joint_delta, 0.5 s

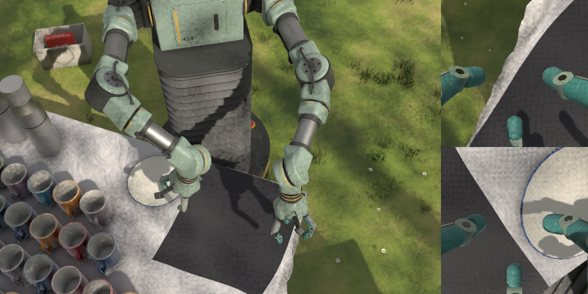R joints 101 12 -126 76 -98 93 28, 536 -140 78, -15 -25 -96, -99 2 15, 65, tips 0 -40 147, 35 20 147, -35 20 147. L joints 92 14 -112 48 -105 75 -45, 711 160 84, 25 1 -97, 49 -86 11, 65, tips 0 40 147, 35 -20 147, -35 -20 147. Torso joints 278. Camera 1193 -54 1278, -56 4 -83, 15 99 -5

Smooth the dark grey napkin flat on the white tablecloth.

R457483492459492483497499t500499500i500500500m500499500 L453472507427506473473501t500500500i500500500m500500500
